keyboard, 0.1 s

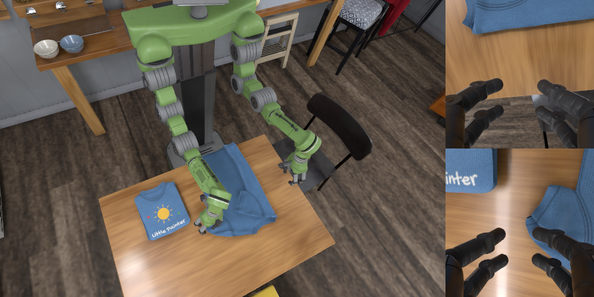R 4 1126 261, -16 97 -16, 83 22 51, 31, tips 19 -24 146, 18 23 146, -18 23 146, -18 -23 146. L 379 1035 470, 5 99 -9, -26 10 96, 40, tips 18 28 147, 18 -28 146, -18 -28 146, -18 28 146. Base. Camera 1205, 6 86 50, 100 -6 0

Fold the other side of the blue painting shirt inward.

R> w6 i1 e4 l1 z2 thumb 0 1 1
